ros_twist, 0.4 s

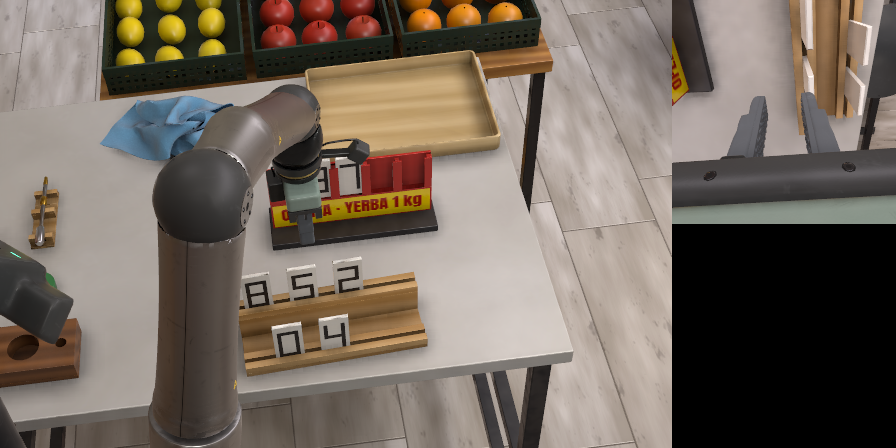R 443 -174 190, 1 -1 -100, -100 -2 -1, 28. Camera -630 -139 1356, 68 -5 -74, -13 -99 -6

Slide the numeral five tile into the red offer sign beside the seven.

twist: {linear: {x: -0.059, y: 0.032, z: -0.066}, angular: {x: -0.01, y: -0.01, z: 0.02}}
gripper: {position: 0.028}
